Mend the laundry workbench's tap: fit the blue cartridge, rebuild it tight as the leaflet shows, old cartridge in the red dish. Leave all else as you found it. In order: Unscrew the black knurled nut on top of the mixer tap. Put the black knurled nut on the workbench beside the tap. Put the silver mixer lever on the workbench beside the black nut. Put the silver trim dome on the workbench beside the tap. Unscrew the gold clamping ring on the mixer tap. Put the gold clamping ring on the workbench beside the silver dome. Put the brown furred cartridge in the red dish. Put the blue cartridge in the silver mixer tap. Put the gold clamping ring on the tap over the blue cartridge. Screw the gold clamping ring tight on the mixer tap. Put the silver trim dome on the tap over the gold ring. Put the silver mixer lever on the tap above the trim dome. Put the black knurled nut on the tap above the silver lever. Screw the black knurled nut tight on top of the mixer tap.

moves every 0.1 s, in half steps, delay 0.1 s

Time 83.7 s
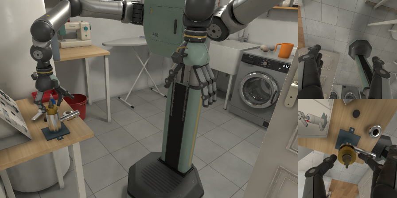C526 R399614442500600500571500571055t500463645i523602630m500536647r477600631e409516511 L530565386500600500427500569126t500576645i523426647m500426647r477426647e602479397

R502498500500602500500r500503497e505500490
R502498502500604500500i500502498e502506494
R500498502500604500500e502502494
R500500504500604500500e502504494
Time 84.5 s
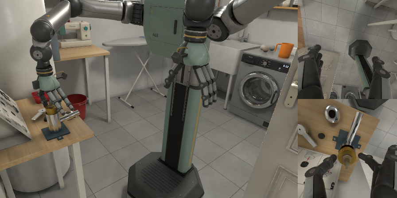C526 R398614442500600500577500436055t500463645i523601631m500536647r477600632e409517511 L530565386500600500427500569126t500576645i523426647m500426647r477426647e602479398

R502498502500602500500e502500494
R502498502500604500500e502502494
R500498502500604500500e502502494
R500500502500602500500e502504494
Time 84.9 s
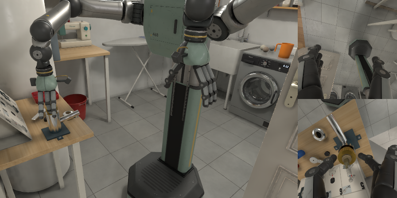C526 R398614442500600501509501400055t500463645i523601631m500536647r477600632e409516511 L530565386500600500427500569126t500576645i523426647m500426647r477426647e602478397

R500500504500602500500e500506498
R502498504498604500500e500502500
R502498504498598500500e502500496
R500498502500560500500
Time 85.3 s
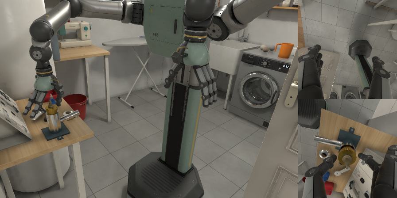C526 R399614442500600500436500423055t500463645i523601631m500536647r477600632e409516511 L530565386500600500427500569126t500576645i523426647m500426647r477426647e602478397

hold
R502498502
hold
Rt500502500i500502498m500498500r500503498
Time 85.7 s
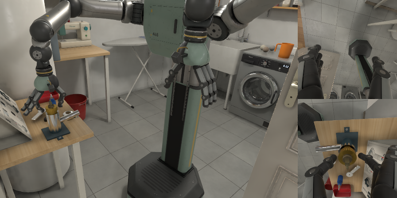C526 R399614442500600500424501435055t500463645i523601631m500536647r477600632e409517511 L530565385500600500427500569126t500576645i523426647m500426647r477426647e602478397

Rt500505500m500495500
Rm500495500
Rt500505500m500495500
Rt500505500m500495500
